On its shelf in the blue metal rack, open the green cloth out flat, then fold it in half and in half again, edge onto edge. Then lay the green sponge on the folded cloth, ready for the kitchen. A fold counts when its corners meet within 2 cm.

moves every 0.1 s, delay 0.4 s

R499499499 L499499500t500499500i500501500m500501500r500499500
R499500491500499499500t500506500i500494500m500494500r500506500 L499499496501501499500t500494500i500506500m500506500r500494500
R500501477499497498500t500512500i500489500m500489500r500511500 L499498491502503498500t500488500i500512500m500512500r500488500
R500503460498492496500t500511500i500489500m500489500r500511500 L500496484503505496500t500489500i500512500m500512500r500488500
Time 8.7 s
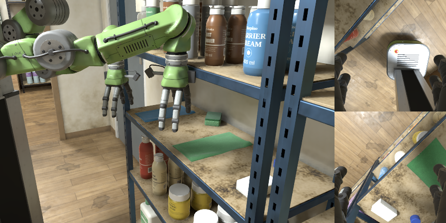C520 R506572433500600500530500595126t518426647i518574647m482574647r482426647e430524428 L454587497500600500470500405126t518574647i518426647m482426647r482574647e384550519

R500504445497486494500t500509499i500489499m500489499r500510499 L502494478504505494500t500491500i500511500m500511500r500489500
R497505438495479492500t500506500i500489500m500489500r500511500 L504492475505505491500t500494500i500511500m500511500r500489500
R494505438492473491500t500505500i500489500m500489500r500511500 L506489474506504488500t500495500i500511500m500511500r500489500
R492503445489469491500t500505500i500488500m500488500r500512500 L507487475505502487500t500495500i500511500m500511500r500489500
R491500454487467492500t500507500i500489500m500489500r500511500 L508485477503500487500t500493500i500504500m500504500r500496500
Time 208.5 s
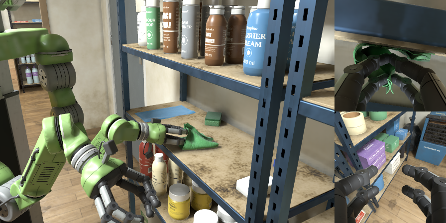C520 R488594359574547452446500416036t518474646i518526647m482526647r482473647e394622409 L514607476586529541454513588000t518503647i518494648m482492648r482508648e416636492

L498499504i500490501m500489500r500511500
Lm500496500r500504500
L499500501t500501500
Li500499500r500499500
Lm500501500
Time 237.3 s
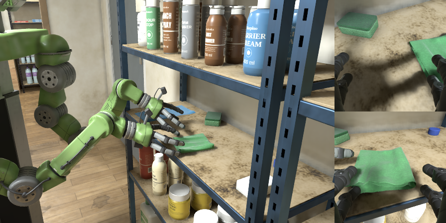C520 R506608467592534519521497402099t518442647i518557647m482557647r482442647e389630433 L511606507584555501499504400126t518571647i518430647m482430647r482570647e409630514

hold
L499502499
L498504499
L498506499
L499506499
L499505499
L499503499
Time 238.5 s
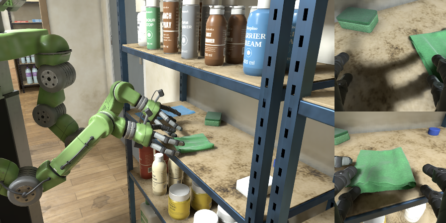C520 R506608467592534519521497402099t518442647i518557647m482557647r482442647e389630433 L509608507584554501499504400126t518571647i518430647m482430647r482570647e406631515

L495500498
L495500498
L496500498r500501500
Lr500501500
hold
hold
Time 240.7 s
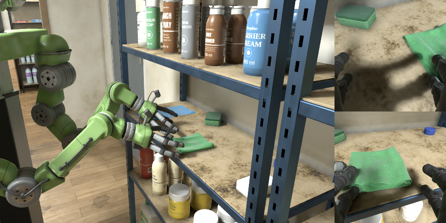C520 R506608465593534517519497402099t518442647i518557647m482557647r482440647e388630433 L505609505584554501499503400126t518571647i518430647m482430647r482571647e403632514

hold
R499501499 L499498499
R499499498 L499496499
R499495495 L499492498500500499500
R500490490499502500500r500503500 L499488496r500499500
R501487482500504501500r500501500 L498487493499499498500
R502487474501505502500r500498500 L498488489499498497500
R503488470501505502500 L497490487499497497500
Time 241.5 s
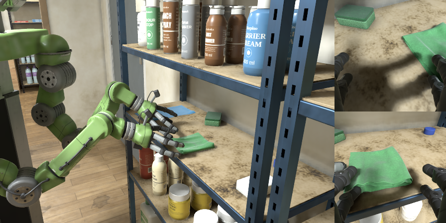C520 R506608464592534517519496402099t518442647i518557647m482557647r482444647e388630433 L505607504584554501499503400126t518571647i518430647m482430647r482571647e403631514

R504489468501505502500r500497500 L497490487499497497500
R504489469501506502500 L497490488499498496500
R503490471501506502500 L498490488499498496500
R502492477501505501500 L498492491
R501494484501503501500 L498494494499499499500
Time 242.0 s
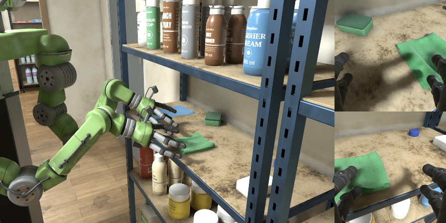C520 R508602450592537510511498401099t518442647i518557647m482557647r482443647e392627430 L504601499586551504503502400126t518571647i518430647m482430647r482570647e405630512

R500497492 L499497497
hold
L499500500500500499500
hold
hold
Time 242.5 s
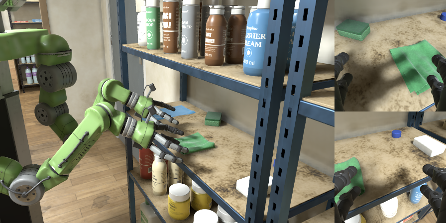C520 R509598439592539504505500400099t518442647i518557647m482557647r482442647e395625428 L504598495588547505506500400126t518571647i518430647m482430647r482570647e406629510

R498501507500499499500 L501500503500501501500
R496503516499497498500 L504501508501502502500
R494504526498495498500 L507501514502502504500
R492505533498493497500 L509502518502503504500
R492506535498493497500 L509504518501503504500
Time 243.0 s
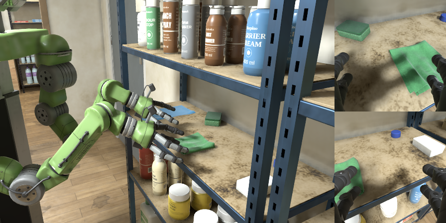C520 R509598440592539505505500400099t518442647i518557647m482557647r482442647e395625429 L504598495588547504505500400126t518571647i518430647m482430647r482570647e406630510

R493508532499493497500 L508506516501503504500
R496511524 L504511512
R499515516500498499500 L501517507501501501500
R500514509 L499517503
R500511504500499500500 L499512501
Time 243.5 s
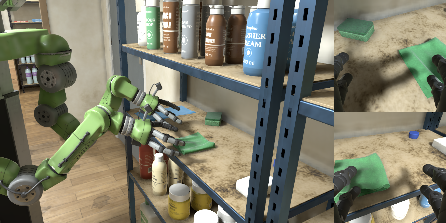C520 R506602457593535513516496401099t518442647i518557647m482557647r482442647e390628432 L509601503584554501500503400126t518571647i518430647m482430647r482570647e410628513

R499507501 L499508500
R499505500 L499505500
R498504501
R498503502
R498503503r500499499
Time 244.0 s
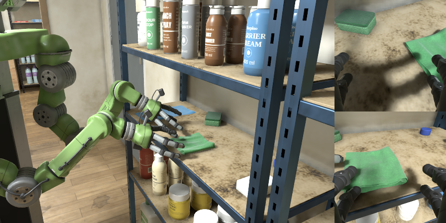C520 R506608462593534515518496402099t518442647i518557647m482557647r482442647e388630432 L510608506584554501499504400126t518571647i518430647m482430647r482570647e406631514

R498503504 Lr500501500
R498503504
R498503504r500497500
Rr500496500
hold
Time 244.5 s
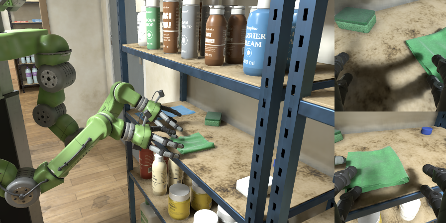C520 R506608463593534516518497402099t518442647i518557647m482557647r482444647e388630432 L509609506584554501499503400126t518571647i518430647m482430647r482570647e406631514

hold
R499503500r500496500
R499502500r500496499
R499500500
R499496500
R498492500
R497490498r500501500 L499499500
R497490497 L499497500
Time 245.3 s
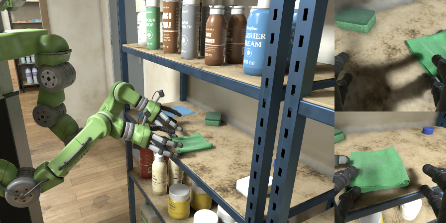C520 R505608464593534516518497402099t518442647i518557647m482557647r482441647e388630433 L509609506584554501499503400126t518571647i518430647m482430647r482571647e406631514

R498491495r500502501 L499494499
R498490492r500502501 L499491499
R499490487500501500500 L498489497500499499500
R502492480501503501500r500501500 L496489493499498498500
R505493474501505502500 L495488489499497497500
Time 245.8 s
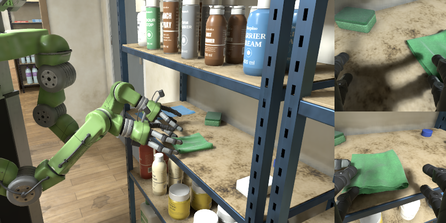C520 R505604464593534515518496402099t518442647i518557647m482557647r482440646e389629433 L509608506584554501499503400126t518571647i518430647m482430647r482571647e406631514

R506494471501506502500 L494489488499496497500
R506494470501506502500 L494490487499496497500
R506494470502505502500 L494490487499496496500
R505495473502505502500 L495490488499496496500
R504496479501504501500 L496492491499497497500
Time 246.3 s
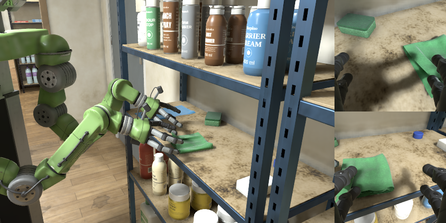C520 R506600454593536511513497401099t518442647i518557647m482557647r482442647e391627431 L508603502585552503502502400126t518571647i518430647m482430647r482571647e408629512

R502498487500503501500 L497495494
hold
hold
R499499500
hold
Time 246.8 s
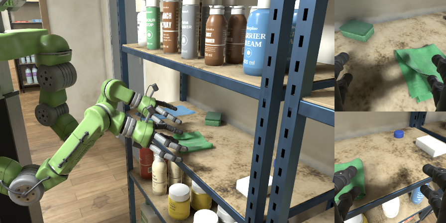C520 R509598440592539505505500400099t518442647i518557647m482557647r482442647e395625428 L506598497588547508509500400126t518571647i518430647m482430647r482571647e407629510

hold
L498500503
L497501506
L496502509
L496502511
R499499500 L497501514
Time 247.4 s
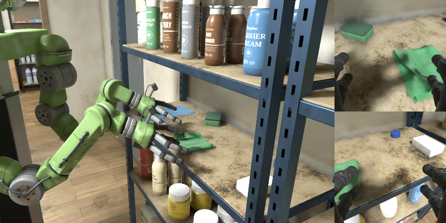C520 R509598439592539504504500400099t518442647i518557647m482557647r482442647e395625428 L506598497588547508509500400126t518571647i518430647m482430647r482571647e407629510

L497501516500501500500
L497500520500503500500
L498499521500504500500
L499498518500504500500
L500498513500503500500
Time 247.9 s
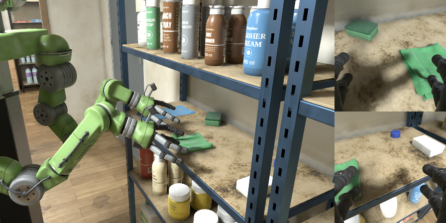C520 R509598439592539504504500400099t518442647i518557647m482557647r482442647e395625428 L505599503588547508509500400126t518571647i518430647m482430647r482571647e404630513

L499499507
hold
hold
hold
R499498493500501500500 L502499499500498500500t500495500i500505500m500505500r500495500
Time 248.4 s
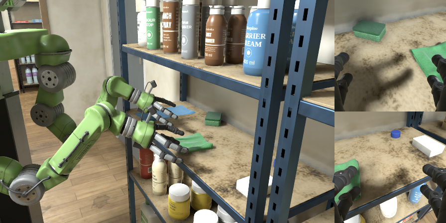C520 R509598439592539504504500400099t518442647i518557647m482557647r482442647e395625428 L505599511588547502502500400126t518571647i518430647m482430647r482571647e403631516

R498498485500503500500 L506499499500495499500t500489500i500511500m500511500r500489500
R497497472500506501500 L511499498500490499500t500489500i500511500m500511500r500489500
R496496461500508502500 L515499497501486499500t500491499i500511499m500511499r500489499
R495494452500510502500 L518498495501483499500t500495500i500509500m500509500r500491500
R495495448501511502500 L520498495500482499500t500495500i500504500m500504500r500496500
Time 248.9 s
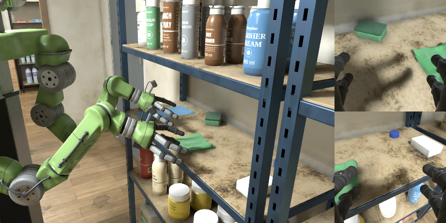C520 R509598436592539502502500400099t518442647i518557647m482557647r482442647e395625428 L506599512588547505506500400115t518566647i518435647m482435647r482566647e404631515

R495494446501512502500 L521497496500482498500
R494494446500512502500 L521498496501481498500i500513500m500512500r500487500
R492494448500511502500 L521498497501481499500t500502500i500502500m500502500r500498500
R490495448500511502500 L521498499500481499500t500498500
R486496449500512502500 L522500501500482499500
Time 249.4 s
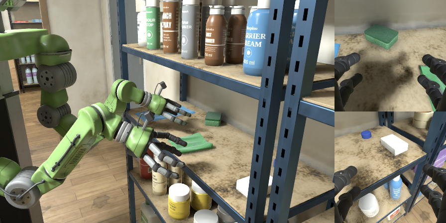C520 R507596411589543486484501401099t518442647i518557647m482557647r482442647e396623422 L516598511583545531535500406093t518555647i518446647m482446647r482554647e415627508

R481498451500512502500 L523500503500482500500
R477498453500512501500 L524500504500482500500
R474499454500512501500 L524500505500482499500
R475499456500511501500 L524501505500482500500
R478499461500510500500 L524501505500482500500
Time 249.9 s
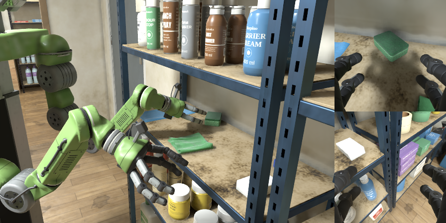C520 R501594383583546468464500407099t518442647i518557647m482557647r482442647e397621414 L528599511568544559565500424088t518553647i518449647m482449647r482552647e431619499

R483499472500508500500 L523501505500483500500
R489499483500505500500 L520501505500485500500
R494499492 L514500505500489499500
R498499498 L508499503500494499500
L503499501500498500500
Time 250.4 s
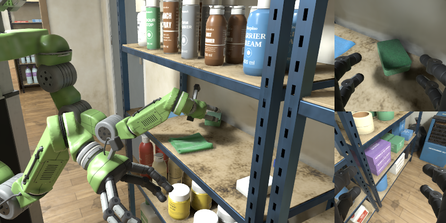C520 R489594361576547454448500415099t518442647i518557647m482557647r482442647e394621409 L541599514544544578587500451088t518552647i518448647m482449647r482552647e449604492

hold
hold
hold
hold
L499500501
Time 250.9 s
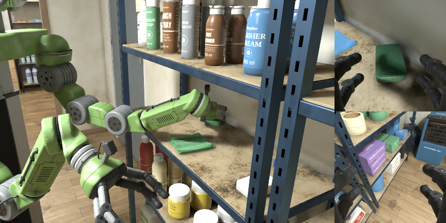C520 R488594358575547453446500416099t518442647i518557647m482557647r482442647e393621409 L545599515535543583592500461088t518552647i518448647m482449647r482552647e456597491

hold
hold
L499499501
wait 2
L500501503499499500500t500496500i500504500m500503500r500496500
L502504507t500493500i500511500m500511500r500489500
L504508511498498501500t500499500i500501500m500501500r500499500
L505511514498498501500t500498500i500506500m500506500r500494500
L505509515498498500500t500501500i500497500m500497500r500502500
L504508514r500501500
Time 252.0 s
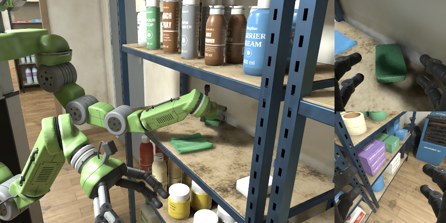C520 R488594358575547453446500416099t518442647i518557647m482557647r482442647e393621409 L546600516534544583592500462084t518550647i518450647m482450647r482550647e456597492

L503505512
L502504510
L501502508
L501501506
hold
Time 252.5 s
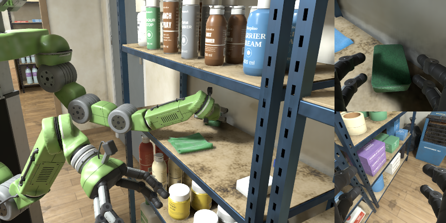C520 R488594359575547453446500416099t518442647i518557647m482557647r482442647e393621409 L549605523531546583594500465080t518548647i518453647m482453647r482547647e458597495

hold
hold
hold
Lt500497500i500502500m500502500r500498500
Lt500491500i500508500m500508500r500492500
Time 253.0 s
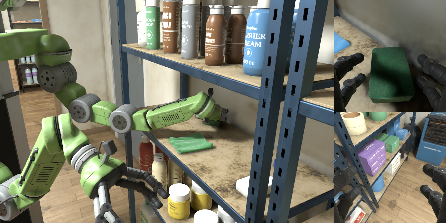C520 R488594358575547453446500416099t518442647i518557647m482557647r482442647e393621409 L550606526531546583593500464080t518548647i518452647m482452647r482547647e459598496

Lt500488500i500511500m500511500r500489500
Lt500490500i500512500m500511500r500489500
Lt500499500i500503500m500503500r500497500
Lt500493498i500512498m500513498r500487498
Lt500497500i500502500m500505500r500496500
Lt500493499i500509499m500509499r500491499
Lt500501501i500498501m500501500r500499500
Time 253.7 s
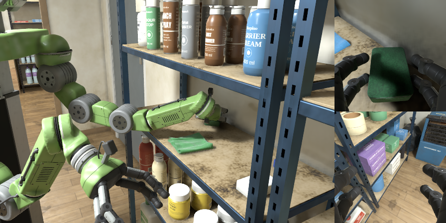C520 R488594358575547453446500416099t518442647i518557647m482557647r482442647e393621409 L550606526532546583593500464058t518537647i518463647m482461647r482538647e459598496

Lt500501500m500502500
hold
Lt500501500i500498500m500503500r500498500
Lr500497500
Lm500504499
Lr500496499
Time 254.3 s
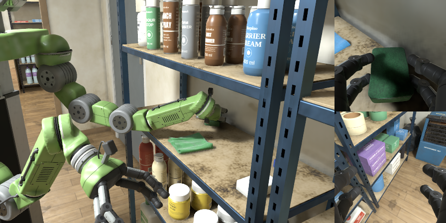C520 R488594358575547453446500416099t518442647i518557647m482557647r482442647e393621409 L550606526532546583593500464051t518534647i518467647m482464647r482536647e459598496

Lm500505499r500495499
L498499500
L497497499
L496494496r500495500
L494490492501501500500m500505500
L491487488502502499500
L487486482502506499500
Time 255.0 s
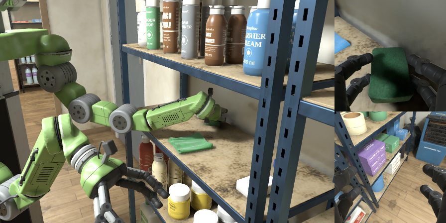C520 R488594359575547453446500416099t518442647i518557647m482557647r482442647e393621409 L549606526531546583593500464052t518534647i518466647m482465647r482535646e458598496

L484488476502510499500m500505499
L482490472502514499500
L482492470501516500500m500505499r500495499
L482493469501517500500
L482493469501518500500
